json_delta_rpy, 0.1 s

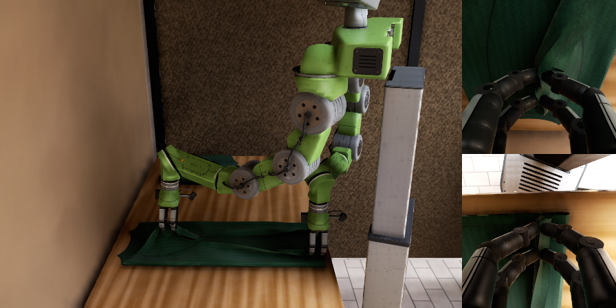R 105 15 846, 0 0 -100, -33 94 0, 0, tips 18 -6 147, 18 9 147, -18 8 147, -18 -8 147. L 604 99 885, 9 3 -100, -33 94 0, 0, tips 18 9 147, 18 -7 146, -18 -8 147, -18 8 147. Base. Camera -154 1357 1731, 35 -86 -37, -93 -37 -3

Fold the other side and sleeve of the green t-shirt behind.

{"right": {"position": {"x": 0.2, "y": -2.4, "z": -1.9}}, "left": {"position": {"x": 1.7, "y": -3.9, "z": -6.5}, "rotation": {"roll": -0.2, "pitch": 0.2, "yaw": 0.0}}}
